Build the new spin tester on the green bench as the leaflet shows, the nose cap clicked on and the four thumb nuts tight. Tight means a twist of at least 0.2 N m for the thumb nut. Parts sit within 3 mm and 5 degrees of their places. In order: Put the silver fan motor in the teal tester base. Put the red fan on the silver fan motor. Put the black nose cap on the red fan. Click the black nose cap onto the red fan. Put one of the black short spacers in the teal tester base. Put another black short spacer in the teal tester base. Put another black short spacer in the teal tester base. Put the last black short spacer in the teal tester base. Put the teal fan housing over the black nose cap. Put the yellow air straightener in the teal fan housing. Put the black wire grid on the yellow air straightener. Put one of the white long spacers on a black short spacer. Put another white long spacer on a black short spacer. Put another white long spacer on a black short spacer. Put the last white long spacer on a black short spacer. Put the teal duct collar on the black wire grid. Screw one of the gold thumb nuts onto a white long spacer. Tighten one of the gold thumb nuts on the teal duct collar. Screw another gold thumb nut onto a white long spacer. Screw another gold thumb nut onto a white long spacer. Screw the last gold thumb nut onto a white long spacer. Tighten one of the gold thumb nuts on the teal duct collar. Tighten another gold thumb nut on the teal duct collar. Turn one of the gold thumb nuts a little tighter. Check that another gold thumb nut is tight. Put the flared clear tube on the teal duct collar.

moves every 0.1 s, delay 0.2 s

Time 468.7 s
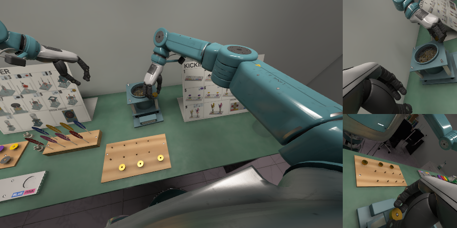C553 R480592351500600500439500421025t515527624i522567625m504566625e541540323 L410567344500600500444500417019t515470625i521436626m504436625e392548261 E481553

Ri500497500m500495500
Ri500497500m500495500
Ri500497500m499500500
Ri500496500
Rt500502500i499500500m500498499
Rt500506499i499498499m501496499
Rt501508499i499497499
Ri500496499
Rt501508498i500495498m500496498
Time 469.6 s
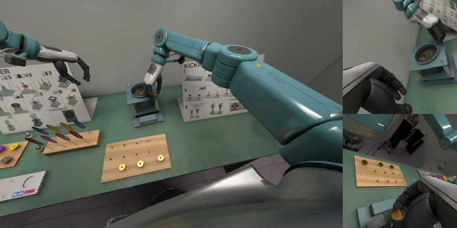C553 R479592351500600500439500421020t515527624i521562625m504561625e541540323 L410567344500600500444500417019t515470625i521436626m504436625e392548261 E481553

Rt501509497i500494498m500495498
R500500500500502500500t501510497
R500500500500506500500
R500500500500511500500
R500501500500515500500i500494498e524498504
R500501500500520500500t501511497
R500500500500525500500i499493498m500495498
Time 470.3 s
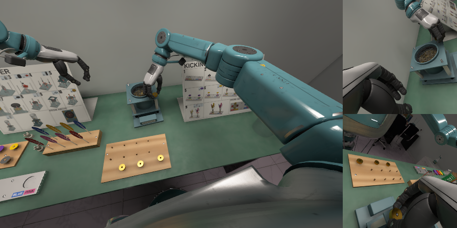C553 R479592351500600500430500428018t515528624i521562625m504560625e545541324 L410567344500600500444500417019t515470625i521436626m504436625e392548261 E481553

R500500500500529501500t502513497i499492498m500494498
R500500499500530501500
R500501500500529500500t502514497e527491499
R500501500500529500500t502514496
R500501500500529500500
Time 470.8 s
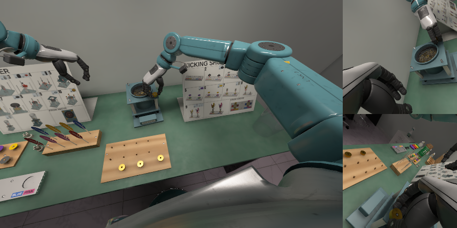C553 R479591351500600501405500469018t515528624i521562625m504560625e561539325 L410567344500600500444500417019t515470625i521436626m504436625e391548261 E481553

R500501499500529501500
R500500499500529501500
R500500499499529500500e504478498
R499500499499530500500
R499500499500530500500
